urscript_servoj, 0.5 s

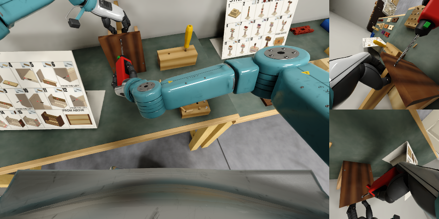R joints 78 5 -101 107 5 -63 -45, 473 137 993, 97 23 -2, -17 68 -71, 35, tips 15 22 124, 21 71 125, 4 72 125. L joints 92 29 -90 53 114 -52 -69, 670 181 1000, 31 6 -95, -22 98 -1, 11, tips 15 -35 123, 20 -61 125, 5 -62 124. Torso joints 327. Base. Head 0 62. Camera 124 -1 1363, 47 0 -88, 0 -100 0
servoj([1.3544, 0.0922, -1.7629, 1.8668, 0.0863, -1.1079, -0.7822]) # right
rq_move(162) # right
set_thumb([0.015, 0.022, 0.124]) # right
set_index([0.021, 0.071, 0.125]) # right
set_middle([0.004, 0.072, 0.125]) # right
servoj([1.6137, 0.5102, -1.5750, 0.9279, 1.9920, -0.9099, -1.2047]) # left
rq_move(225) # left
set_thumb([0.015, -0.035, 0.123]) # left
set_index([0.020, -0.061, 0.125]) # left
set_middle([0.005, -0.062, 0.124]) # left
set_torso([0.327])
set_base([0.000, 0.000, 0.0000])
set_head([0.0002, 1.0838])

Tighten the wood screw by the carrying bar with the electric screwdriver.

servoj([1.3584, 0.0933, -1.7580, 1.8481, 0.0925, -1.0877, -0.7853]) # right
rq_move(202) # right
set_thumb([0.021, 0.069, 0.103]) # right
set_index([0.020, 0.040, 0.113]) # right
set_middle([0.005, 0.053, 0.118]) # right
servoj([1.6061, 0.5097, -1.5767, 0.9175, 1.9928, -0.9151, -1.2134]) # left
rq_move(255) # left
set_thumb([0.022, -0.074, 0.101]) # left
set_index([0.020, -0.030, 0.109]) # left
set_middle([0.005, -0.047, 0.117]) # left
set_base([0.000, 0.000, 0.0001])
